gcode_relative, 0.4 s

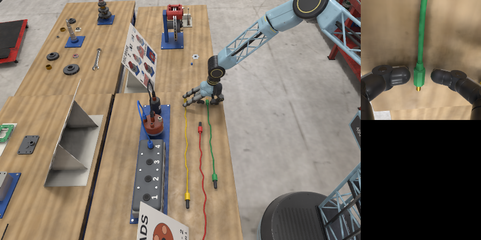R 666 -504 859, 11 -10 -99, 99 6 11, 28, tips 0 -27 158, 30 124 157, 0 25 160, -30 125 157. Camera 721 516 1928, 6 -64 -77, -100 -6 -3

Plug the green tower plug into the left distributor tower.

G91 G1 X0.0 Y0.0 Z0.0 A0.0 B0.0 C0.0 S14.7
M100 (thumb) 0.0 3.9 0.0
M100 (middle) 0.0 -6.5 0.0
